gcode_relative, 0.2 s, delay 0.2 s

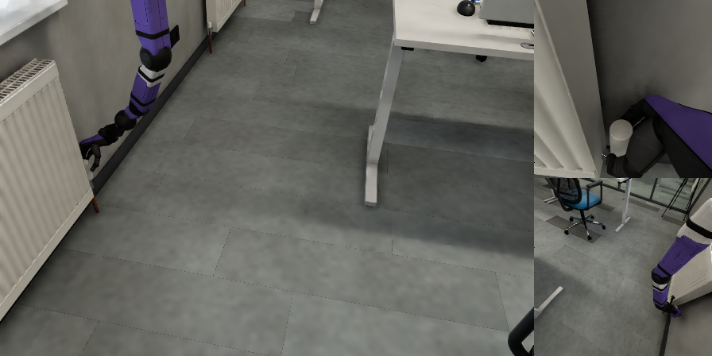R 282 93 241, 13 57 -81, 97 -23 -1, 54, tips 15 13 122, 21 82 123, 4 82 123, -13 82 120, -28 84 106. Base. Camera -619 1259 1296, 14 -76 -64, -98 -20 3

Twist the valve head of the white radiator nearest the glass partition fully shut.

G91 G1 X0.6 Y-0.1 Z1.0 A0.2 B0.0 C6.4 S43.5
M100 (thumb) -0.5 9.2 -0.1
M100 (index) 0.0 -9.2 0.0
M100 (middle) 0.0 -9.0 0.0
M100 (ring) 0.0 -8.7 0.2
M100 (little) 0.0 -9.4 1.9
